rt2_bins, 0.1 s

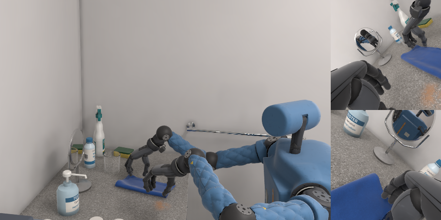R 712 -176 44, 4 2 -100, 99 10 4, 44, tips 17 16 124, 26 76 125, 6 76 125, -15 76 121. L 587 86 119, 19 -9 -98, -89 41 -21, 36, tips 17 -21 123, 26 -73 125, 6 -73 125, -15 -73 121. Camera 484 1166 737, 8 -96 -28, -99 -10 5

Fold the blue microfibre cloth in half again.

0 134 131 128 127 132 116 158 128 128 127 128 127 128 128 126 128 128 127 128 128 128 128 128 128 128 159 128 128 128 128 128 128 128 128 128 128 128 128
